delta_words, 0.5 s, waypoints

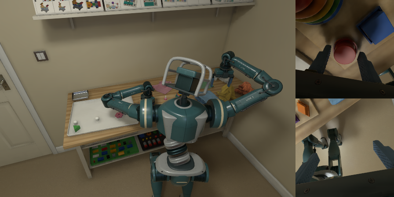R 502 620 1008, 0 100 0, 100 0 -1, 110. L -9 859 1051, 0 100 1, 74 0 -68, 55. Base. Camera 909, -1 59 81, 100 1 0

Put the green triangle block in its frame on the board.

L left 1 up 43 away 1 tipaway 0 B500500500
